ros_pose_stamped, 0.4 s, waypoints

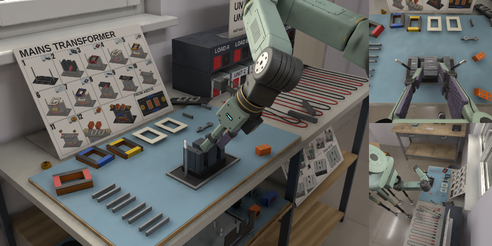R 540 235 95, 57 -8 -82, -14 -99 0, 36. Base. Camera 168 894 512, 51 -74 -44, -83 -56 0
pose: {position: {x: 0.5405, y: 0.2351, z: 0.0950}, orientation: {x: 0.951, y: -0.064, z: 0.300, w: 0.021}}
gripper: {position: 0.0356}
base: {forward: 0.0000, left: 0.0000, turn_left: 0.000}

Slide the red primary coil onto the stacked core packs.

pose: {position: {x: 0.5465, y: 0.2396, z: 0.1422}, orientation: {x: 0.952, y: -0.077, z: 0.294, w: 0.024}}
gripper: {position: 0.0756}
base: {forward: 0.0000, left: 0.0001, turn_left: 0.000}
